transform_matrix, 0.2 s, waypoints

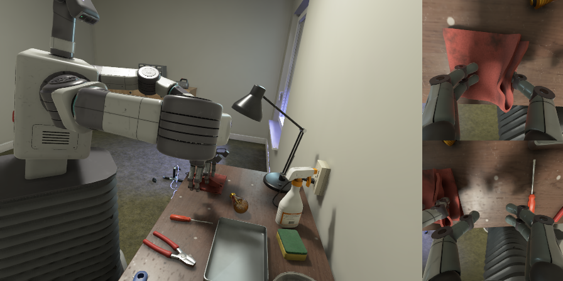R 438 -268 853, 1 0 -100, -72 -69 -1, 46, tips 0 -32 145, 12 31 146, -12 31 146. L 553 -178 805, 5 -5 -100, -72 -70 0, 50, tips 0 34 145, 12 -33 146, -12 -32 146. Camera 49 -885 1297, 54 77 -35, 83 -54 9
right matrix: 0.695 -0.719 0.005 0.438 -0.719 -0.695 0.002 -0.268 0.002 -0.005 -1.000 0.853; gripper: 0.046; thumb: 0.000 -0.032 0.145; index: 0.012 0.031 0.146; middle: -0.012 0.031 0.146
left matrix: 0.695 -0.717 0.049 0.553 -0.715 -0.697 -0.052 -0.178 0.071 0.001 -0.997 0.805; gripper: 0.050; thumb: 0.000 0.034 0.145; index: 0.012 -0.033 0.146; middle: -0.012 -0.032 0.146

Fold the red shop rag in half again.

right matrix: 0.693 -0.721 0.004 0.438 -0.721 -0.693 0.002 -0.268 0.002 -0.004 -1.000 0.853; index: 0.012 0.032 0.146; middle: -0.012 0.031 0.147
left matrix: 0.695 -0.717 0.052 0.551 -0.715 -0.697 -0.057 -0.180 0.078 0.002 -0.997 0.804; gripper: 0.048; thumb: 0.000 0.033 0.145; index: 0.012 -0.033 0.147
